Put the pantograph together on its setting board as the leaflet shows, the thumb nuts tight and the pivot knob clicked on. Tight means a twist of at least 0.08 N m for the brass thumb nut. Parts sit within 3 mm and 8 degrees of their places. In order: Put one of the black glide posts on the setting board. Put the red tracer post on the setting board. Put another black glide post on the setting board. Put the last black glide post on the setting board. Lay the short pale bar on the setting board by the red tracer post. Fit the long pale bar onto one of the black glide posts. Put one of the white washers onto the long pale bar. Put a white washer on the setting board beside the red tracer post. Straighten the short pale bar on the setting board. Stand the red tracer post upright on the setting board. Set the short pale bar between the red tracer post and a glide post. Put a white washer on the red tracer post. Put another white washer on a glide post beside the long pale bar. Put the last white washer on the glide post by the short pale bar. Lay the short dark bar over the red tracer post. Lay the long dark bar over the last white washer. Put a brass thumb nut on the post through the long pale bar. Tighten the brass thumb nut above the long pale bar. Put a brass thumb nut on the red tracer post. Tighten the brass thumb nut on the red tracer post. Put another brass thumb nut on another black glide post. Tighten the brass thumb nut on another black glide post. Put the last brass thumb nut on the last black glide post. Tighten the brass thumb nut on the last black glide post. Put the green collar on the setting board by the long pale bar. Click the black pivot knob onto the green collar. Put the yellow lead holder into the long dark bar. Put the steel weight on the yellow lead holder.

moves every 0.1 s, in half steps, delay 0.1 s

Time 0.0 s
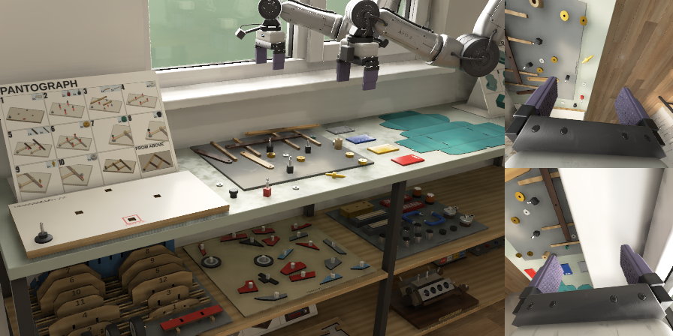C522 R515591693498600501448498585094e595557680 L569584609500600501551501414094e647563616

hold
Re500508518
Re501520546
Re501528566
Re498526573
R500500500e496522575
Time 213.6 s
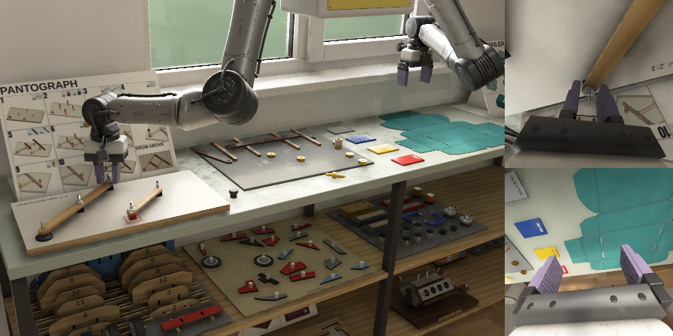C522 R638606707501600502585498552094e658574628 L414638568500600500400500499028e491577543

L500474500
L500472500
L505478506
L516484516502498500503
L534484531502496500500
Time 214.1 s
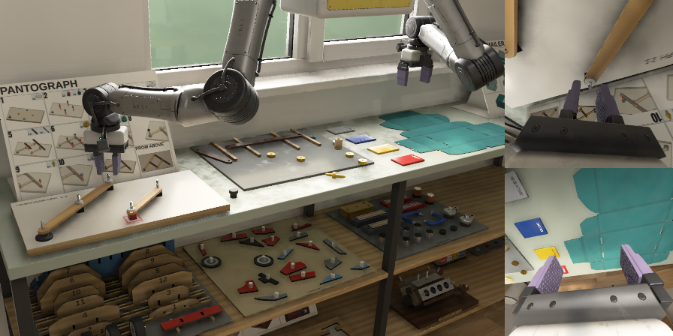C522 R638606706501600502585498552094e658574628 L415632570500600500400500499028e492576541

L554484548502494500500
L574488570504492500496e559522524
L588492585504490500500e570526537
L597496592504488502500e577524540
L598500590504488502500e579520542
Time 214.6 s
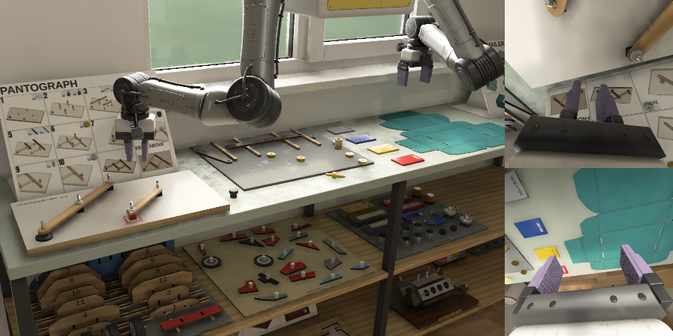C522 R638606707501600502585498552094e658574628 L434629588499600503400500491027e507581548

L600502588504488500500e581516545
L600502590506488499500e580512550
L597504592506488501500e580510552
L594504590504488502500e578506554
L592502589504490500500e577500556
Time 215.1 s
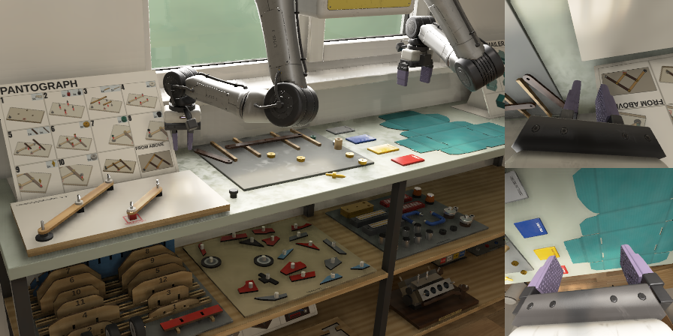C522 R638606706501600502585498552094e658574628 L460629611498600506402499480027e529584561

L592502589504490500500e565494543
L594504588504488502500e537490510
L596504588504488502500e520492496
L598502586506488499500e512496501
L596500590506488499500e496502504
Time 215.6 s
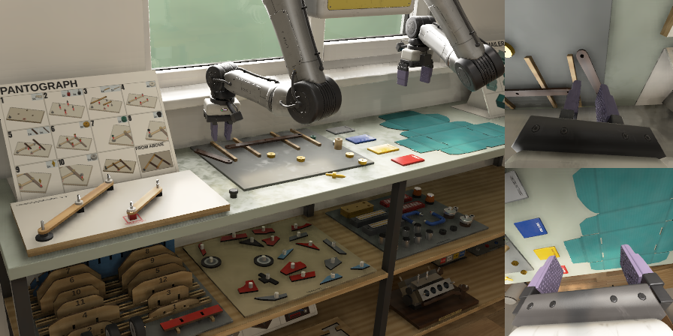C522 R638606706501600502585498552094e658574628 L485630634496599510405499469027e539582566

L592498589504490502500e496506515
L590498587504490502500e497508526
L594498588506488499500e494512533
L596500590506488499500e478518539
L592500591504490500500e471522551
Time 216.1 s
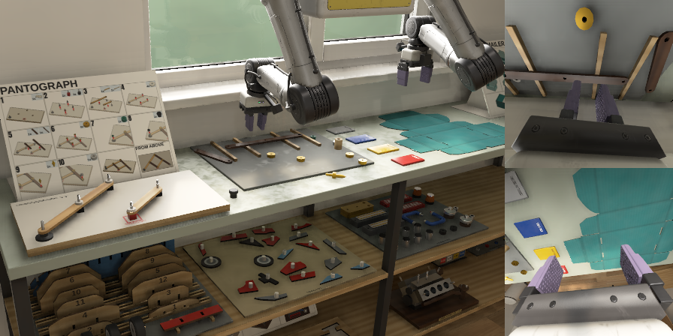C522 R638606707501600502585498552094e658574628 L510629658494599514409500459027e537585573

L588502591504490500500e475520563
L586508589504488500500e479516569
L583518579504490500500e473516569
L570526567504492500500e467516564
L552528551502494500500e468512554
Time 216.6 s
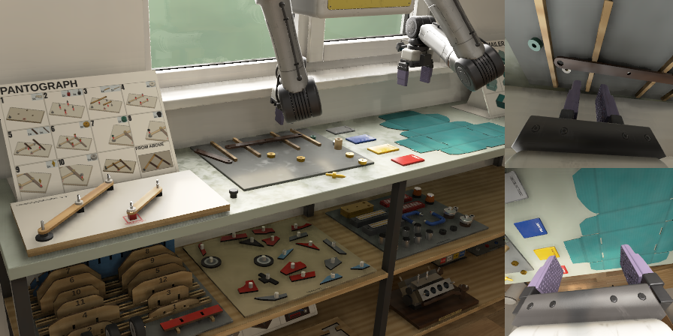C522 R638606707501600502585498552094e658574628 L532632679491598516413500451027e530589590

L532524535502496500500e476506539
L516518518e486502524
L505512506e493502509
L500504502e496502502
hold
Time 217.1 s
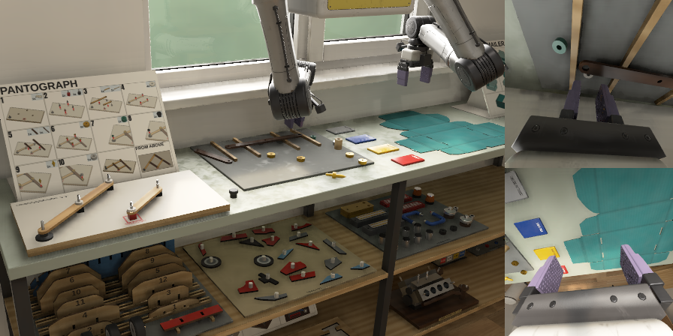C522 R638606706501600502585498552094e658574628 L536636684491598517414501449027e527590595

hold
L498504502
L498508502
L496516504500498500500
L497522506
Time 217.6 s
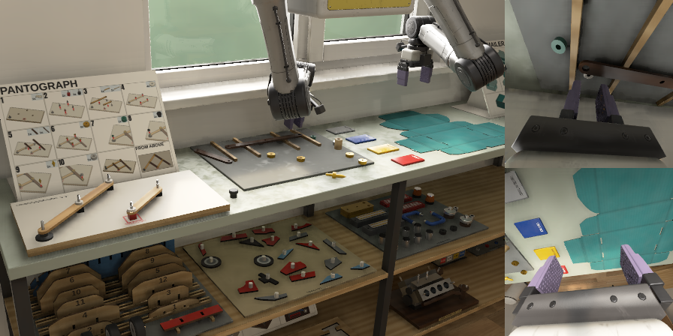C522 R638606707501600502585498552094e658574628 L536638685491598517414501449027e526590596

L497526508
L499526508
L499524506
L499520506
L498512504
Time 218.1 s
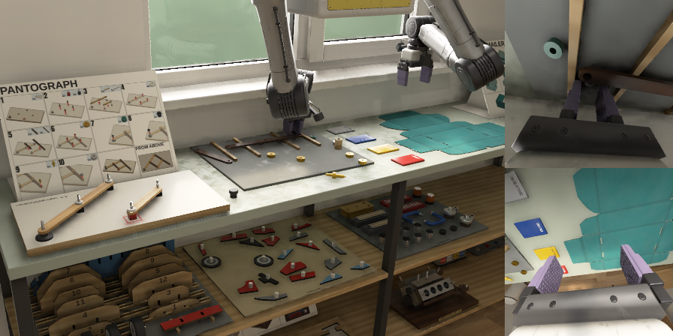C522 R638606706501600502585498552094e658574628 L535644687491598517414501449027e526590598

L498516504500500500473
hold
hold
hold
hold
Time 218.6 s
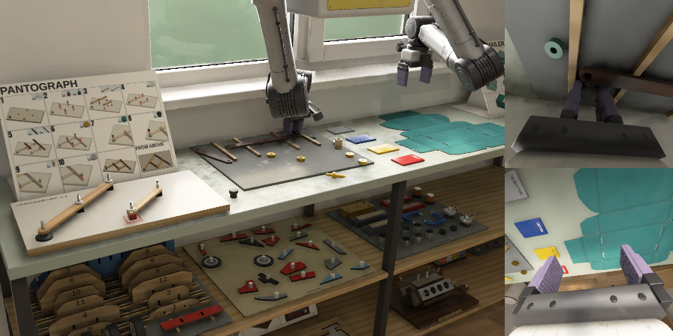C522 R638606707501600502585498552094e658574628 L537644688494598517414503449013e526590599

hold
hold
hold
hold
hold
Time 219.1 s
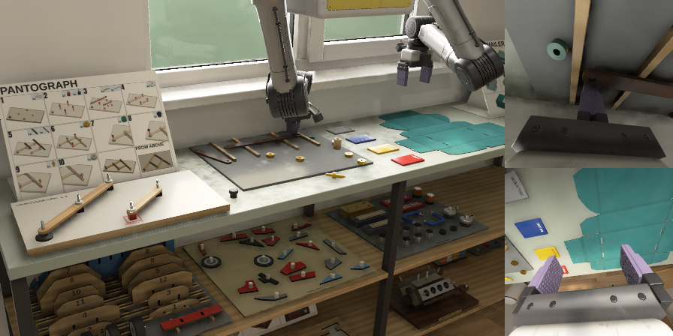C522 R638606707501600502585498552094e658574628 L535645688492598517414502449000e526591599

hold
L500500500500500500500
hold
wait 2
L500500500500500500527
hold
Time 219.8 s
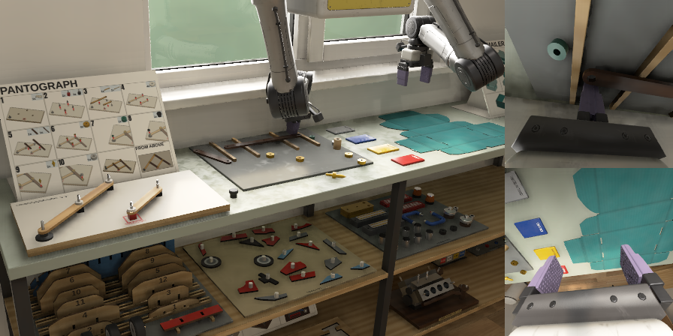C522 R638606707501600502585498552094e658574628 L535645688492598516414501449000e526591599

hold
hold
hold
hold
L504500502
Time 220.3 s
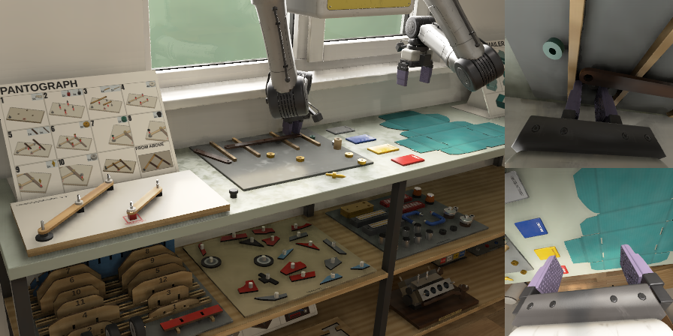C522 R637606706501600502585498552094e658574628 L535645687492598516414501449026e526591599

hold
hold
L504498500
L502494498500500500500
L503480494
L505464491
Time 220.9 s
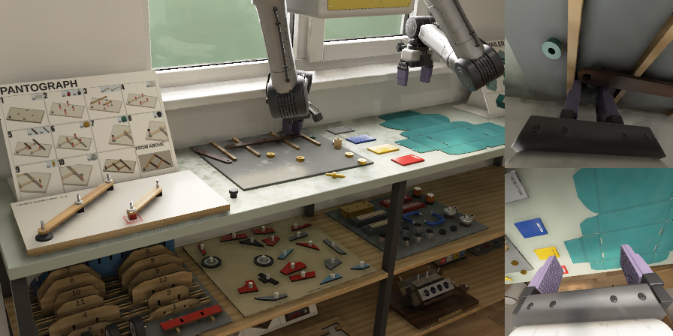C522 R638606707501600502585498552094e658574628 L535643687491598516414501449027e526591598

L505464491
L501474494
L500486496
hold
hold
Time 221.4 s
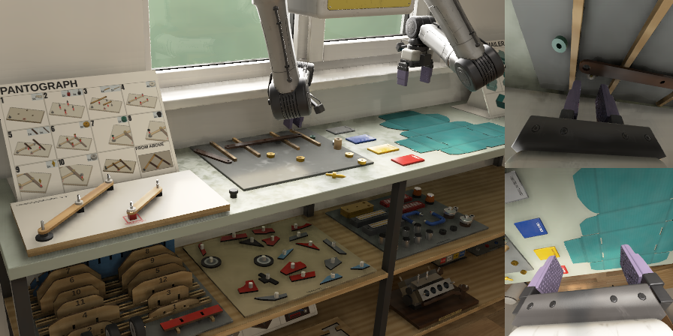C522 R638606707501600502585498552094e658574628 L535637685492598516414501449027e527590596

L500502500500500502504
L498504502
L496506502
L492508503
L494512503
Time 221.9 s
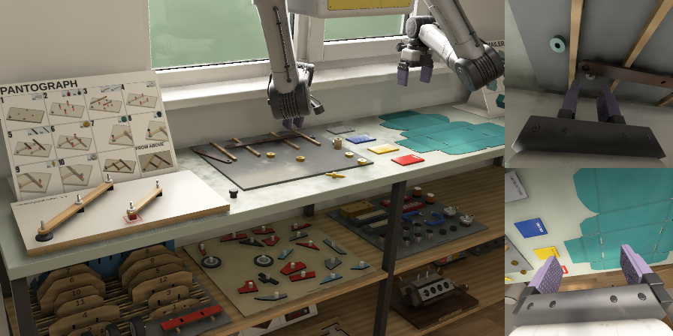C522 R638606707501600502585498552094e658574628 L535638686491598516414500449031e526590597

L496514502
L498518504
L498520504
L498522504
L498522504
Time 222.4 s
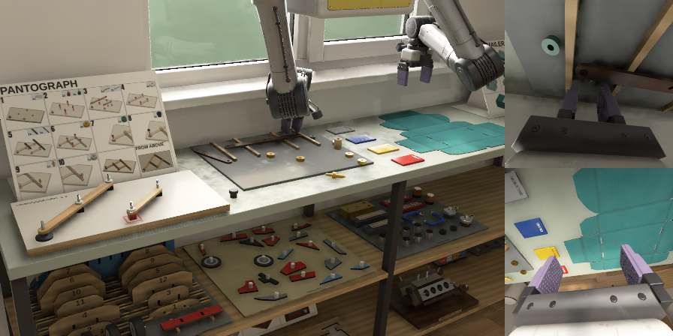C522 R638606707501600502585498552094e658574628 L534643686491598516414500449031e526591598

L498518502
L498512502
hold
hold
L500500500500500500469
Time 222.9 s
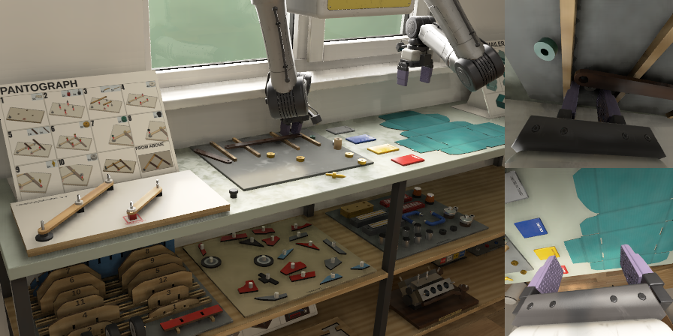C522 R638606707501600502585498552094e658574628 L534646687491598516414500449031e525591599

hold
hold
hold
hold
hold
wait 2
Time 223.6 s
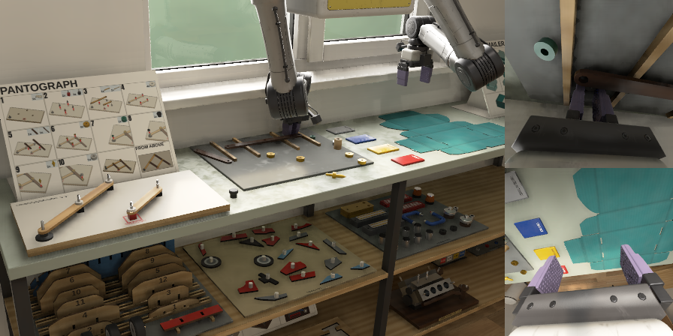C522 R638606707501600502585498552094e658574628 L534646687491598516414500449016e525591599

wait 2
L500494500
L502484498
L503468494
L505456487500502500500
L509446475500512500500
L514446460500522500500
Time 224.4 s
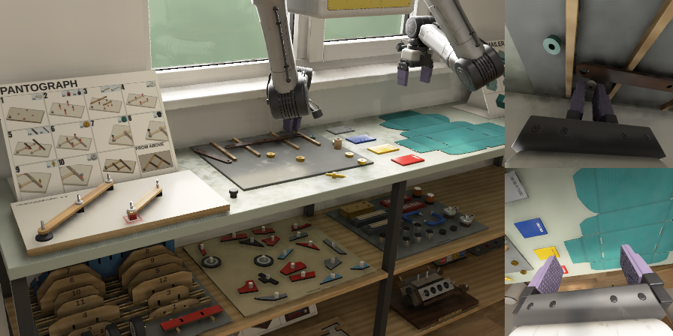C522 R638606707501600502585498552094e658574628 L534638685491598517413501450016e526591595

L516456440500538500500
L514470422500552500500e448506431
L510484408500566500500
L507494403500574500500
L506498405500578500500
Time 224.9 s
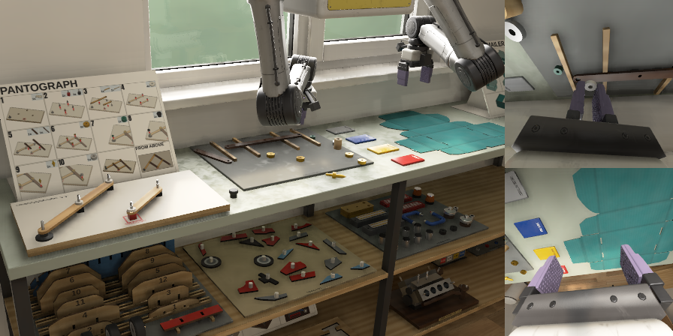C522 R638606707501600502585498552094e658574628 L538629667499598519400501492016e513591577

L506500411498580500500
L503500417498580500500
L499500422500580500500
L496498422500580498500
L494498424498578498500
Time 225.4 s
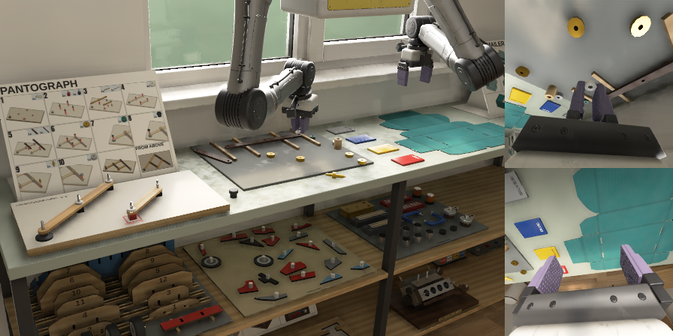C522 R638606707501600502585498552094e658574628 L540629644511598516419500559016e488587566

L494500426498578500500
L492504430500578500500
L489504433500578500500
L485504437498580500500
L484504441498580500500
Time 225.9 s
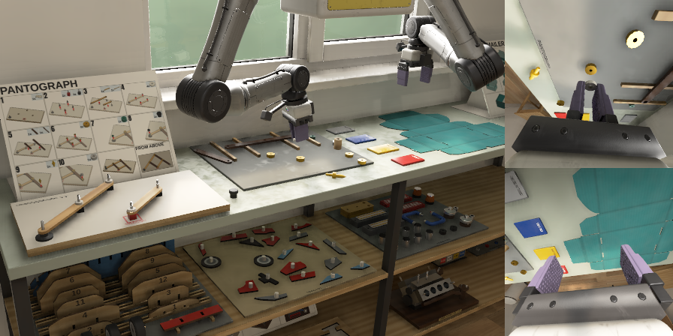C522 R638606706501600502585498552094e658574628 L538629625518598504478500597016e468581566

L482506446500578498500
L478514450500578498500
L473522455498578500500
L470534461498578500500
L468542467500574500500
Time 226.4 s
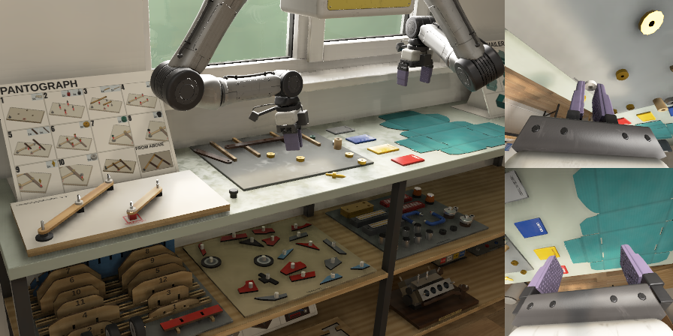C522 R638606706501600502585498552094e658574628 L532632611516598490547501588016e455575572

L473542471500566500500
L477538476500556500500
L486530483500540500500
L491524491500524500500
L497520494
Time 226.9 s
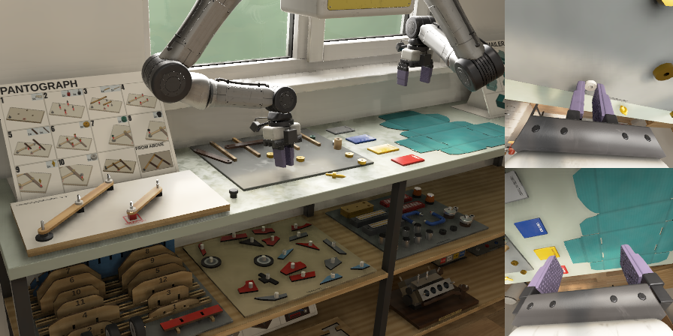C522 R638606707501600502585498552094e658574628 L526642605510598484584501555016e451574577

L500516498500502500500
L502510500
hold
L500502500
hold
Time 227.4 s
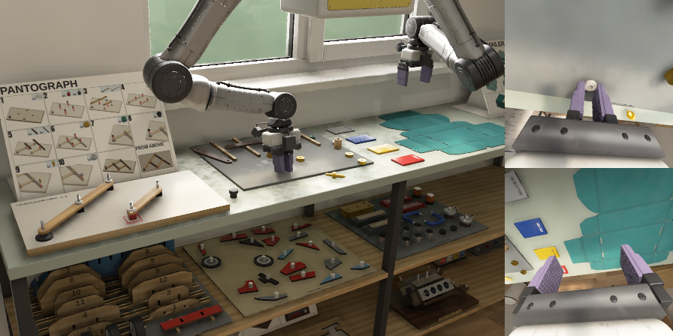C522 R638606707501600502585498552094e658574628 L526645604509598483585501552016e451574578

hold
hold
L500500500500500500515
hold
hold
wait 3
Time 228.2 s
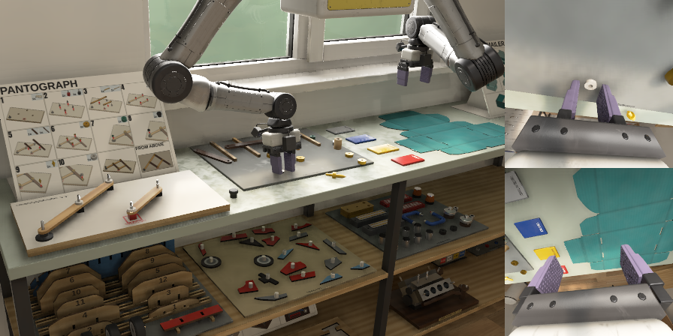C522 R638606707501600502585498552094e658574628 L526645604509598483585501552031e451574578

L500496502
L502490502
L500488502
L500488500
L498484502504500504469
L494476505511502507500
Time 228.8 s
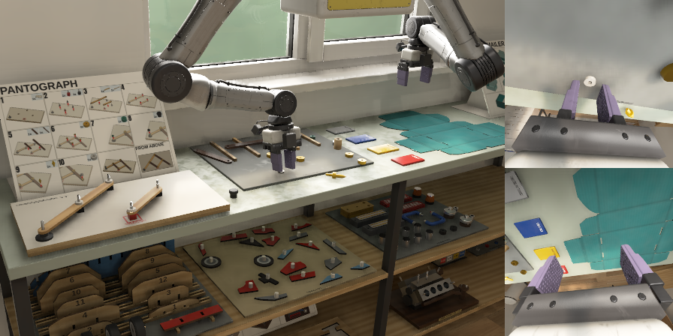C522 R638606707501600502585498552094e658574628 L526643605509598484585501552031e451574577

L493472509515502508500
L493472511517502510515
L497480510517502510503
L499490508513502509500
L499498506509500505500
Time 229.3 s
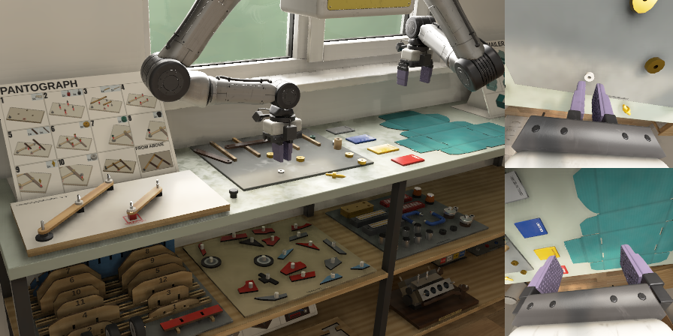C522 R638606707501600502585498552094e658574628 L524637607501600497586501551023e451573576

hold
hold
hold
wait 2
L500506498
L500514498
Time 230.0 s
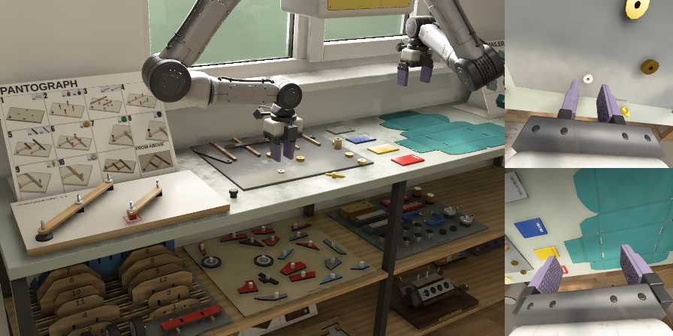C522 R638606707501600502585498552094e658574628 L524637607499600500586501551031e451573575

L500526498
L500534500
L500536500
L500532500
L500522498
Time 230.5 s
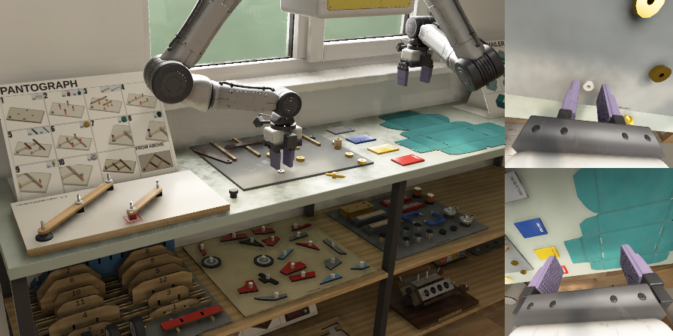C522 R638606707501600502585498552094e658574628 L524644607499600500586501551031e452575576

L500512498
hold
hold
L500500500500500500469
hold
hold
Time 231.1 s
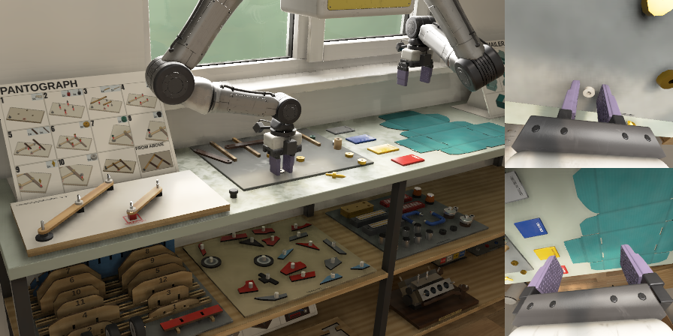C522 R638606707501600502585498552094e658574628 L524647607499600500586501551031e453575576

hold
hold
hold
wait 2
L496494498
L491484495500496500500
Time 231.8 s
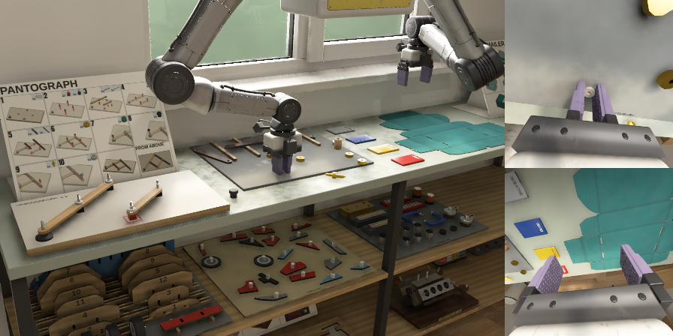C522 R638606707501600502585498552094e658574628 L524647607499600500586501551016e453575576

L474470485500488500500
L459456474500480500500
L438446463500472500500
L425442454500466500500
L412450447500460500500
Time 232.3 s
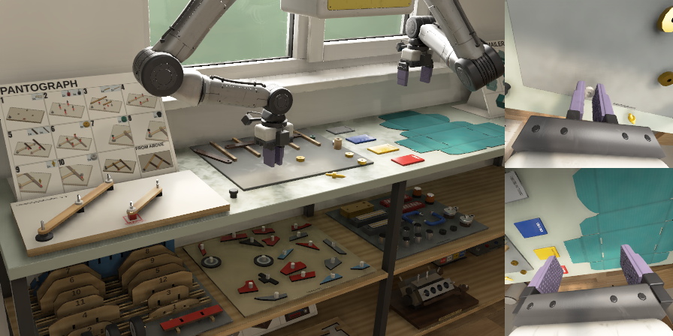C522 R638606707501600502585498552094e658574628 L514636601500600500576501565016e442562565

L403462442500454500500
L397478439500452500500
L395490437500450500500
L392496435500450502500
L390498434500448502500
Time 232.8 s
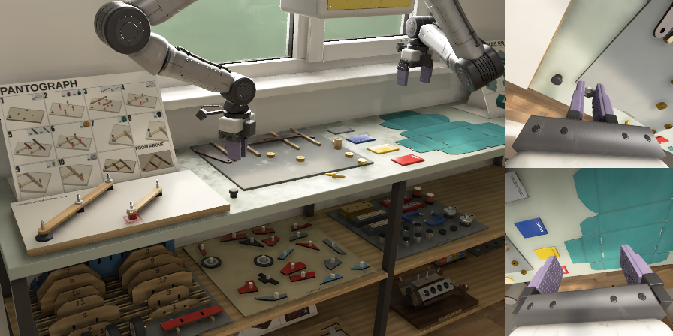C522 R638606706501600502585498552094e658574628 L488629586500600499543500590016e429533550

L390500436500448500500
L393502439500450500500
L395506441500450500500
L399508443500452500500
L414506447500458500500
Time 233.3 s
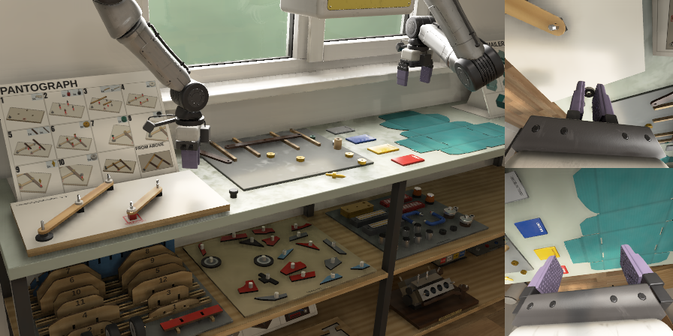C522 R638606707501600502585498552094e658574628 L460630570500600500497500600016e425511547

L431504457500466500500
L454506469500476500500
L472506481500486500500
L489504491500494500500
hold
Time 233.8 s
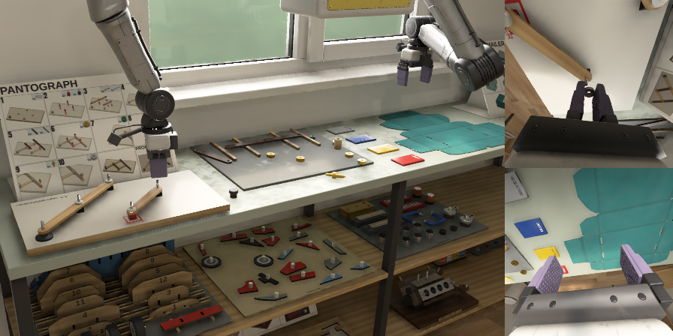C522 R638606707501600502585498552094e658574628 L446631561500600500474500597016e424507547

L500500500
L500500500
hold
L498504496
L497506492
L501508492
L504510498
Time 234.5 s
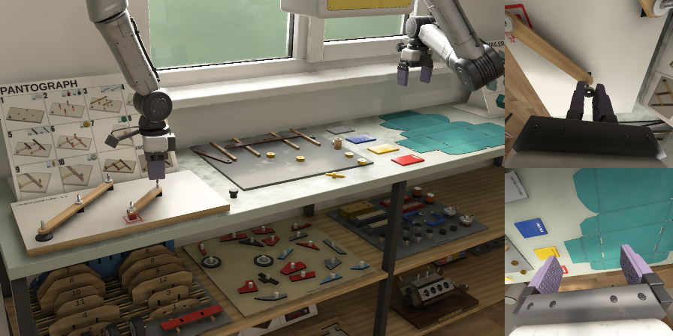C522 R638606707501600502585498552094e658574628 L446632560500600500474500597016e424508547

L504510502
L500508502
L498508500
L498508498
L500510498
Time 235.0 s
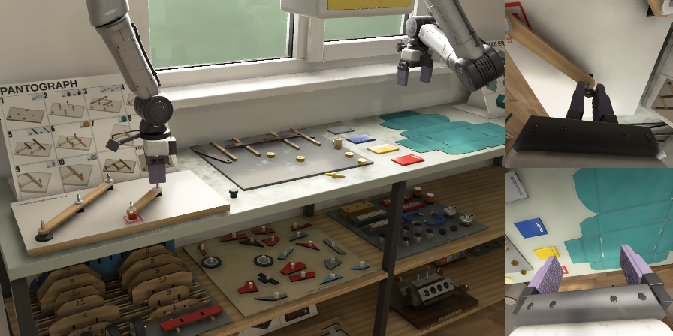C522 R638606707501600502585498552094e658574628 L446635560500600500474500597016e425510547

L502512498
L502512500
L500510500
L500514500
L500518500
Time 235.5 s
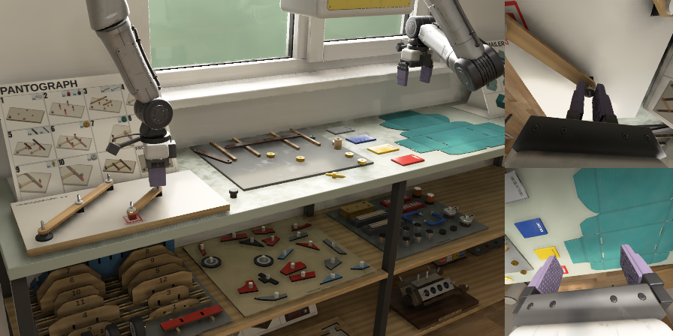C522 R637606706501600502585498552094e658574628 L446636560501600500474500597016e425512547

L502498502
hold
L498490498
hold
hold
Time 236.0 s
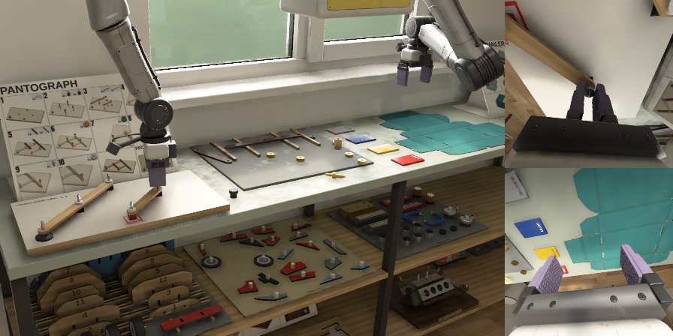C522 R637606706501600502585498552094e658574628 L446636560500600500474500597016e425511547

hold
hold
L498500500
hold
L498506500
